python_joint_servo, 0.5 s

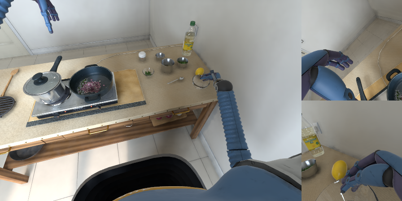R joints 0 19 19 103 13 -45 74, 704 -567 827, 75 34 -57, 41 -91 0, 0, tips 13 31 144, 21 44 142, 6 46 142, -11 44 139. L joints 69 34 -43 92 45 -95 36, 853 242 1212, 0 0 -100, -100 0 0, 116, tips 15 27 139, 23 -111 142, 6 -111 142, -11 -111 137. Torso joints 468. Camera 70 -20 1510, 60 -16 -78, -25 -97 0
right.servo_j([-0.005, 0.339, 0.327, 1.802, 0.232, -0.792, 1.286])
right.gripper.move(0.000)
right.move_thumb(0.013, 0.031, 0.144)
right.move_index(0.021, 0.044, 0.142)
right.move_middle(0.006, 0.046, 0.142)
right.move_ring(-0.011, 0.044, 0.139)
left.servo_j([1.200, 0.591, -0.745, 1.604, 0.784, -1.658, 0.622])
left.gripper.move(0.116)
left.move_thumb(0.015, 0.027, 0.139)
left.move_index(0.023, -0.111, 0.142)
left.move_middle(0.006, -0.111, 0.142)
left.move_ring(-0.011, -0.111, 0.137)
torso.move(0.468)

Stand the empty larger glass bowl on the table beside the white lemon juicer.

right.servo_j([-0.015, 0.334, 0.328, 1.752, 0.239, -0.736, 1.270])
right.move_thumb(0.018, 0.063, 0.139)
right.move_index(0.018, 0.026, 0.132)
right.move_middle(0.005, 0.036, 0.136)
right.move_ring(-0.010, 0.037, 0.135)
